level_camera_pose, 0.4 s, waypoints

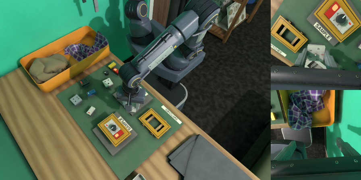R -249 596 960, 0 100 0, -67 0 74, 110. L -15 729 393, 0 100 -1, -99 0 17, 44. Base. Camera 866, 0 84 55, 100 0 0
R438649490500600500433500574110 L496682348500600499401500517044 B500500500

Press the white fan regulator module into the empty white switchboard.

L497682365500600500405500468034
